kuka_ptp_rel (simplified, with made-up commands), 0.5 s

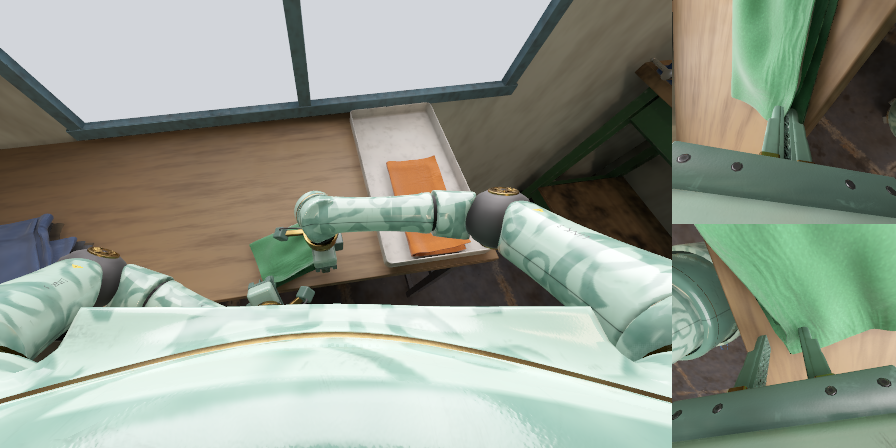R joints 54 7 -94 90 86 -100 17, 301 29 799, -10 -1 -100, 98 18 -10, 34. L joints 39 30 -118 121 39 -140 96, 244 157 804, 67 23 -71, -65 -29 -70, 3. Torso joints 390. Base. Head 0 64. Camera 110 0 1405, 44 0 -90, 0 -100 0

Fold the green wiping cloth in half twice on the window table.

R: PTP_REL {A1 0.12, A2 0.13, A3 0.02, A4 0.92, A5 -0.46, A6 0.07, A7 0.07}
R: GRIP(34.1)
L: PTP_REL {A1 1.20, A2 -0.07, A3 -0.08, A4 0.65, A5 0.63, A6 1.86, A7 -1.25}
L: GRIP(18.1)
